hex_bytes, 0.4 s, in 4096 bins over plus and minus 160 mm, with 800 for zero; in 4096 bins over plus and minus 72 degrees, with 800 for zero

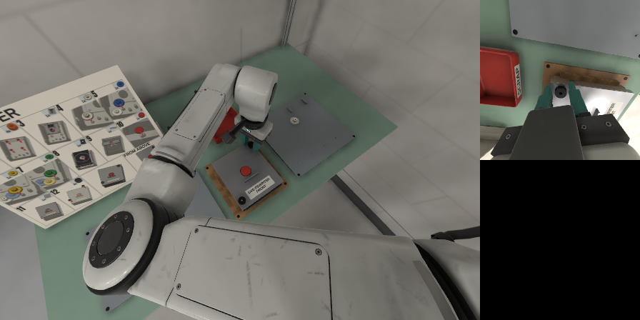R 36 484 291, 0 100 0, 81 0 -59, 34. Base. Head -34 64. Camera 538, 0 90 44, 100 0 0

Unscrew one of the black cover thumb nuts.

8078068018008007FBAEC800800800800800
